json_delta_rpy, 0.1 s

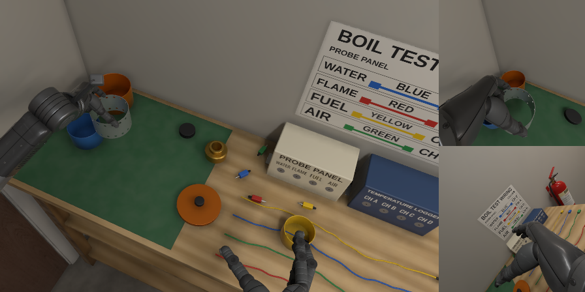R 413 59 359, 43 89 -18, 90 -44 -3, 96, tips 15 -12 123, 21 106 124, 4 106 125, -13 107 122, -28 104 102. L 410 613 148, 50 -11 -86, -20 -98 0, 67, tips 15 9 124, 15 -101 125, 6 -45 63, -10 -42 56, -22 -42 51. Base. Camera 218 -16 887, 40 40 -82, 78 -62 7

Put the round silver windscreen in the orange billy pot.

{"left": {"position": {"x": 10.4, "y": 19.5, "z": -0.1}, "rotation": {"roll": 0.1, "pitch": 0.1, "yaw": 4.1}, "grip": 0.54}}
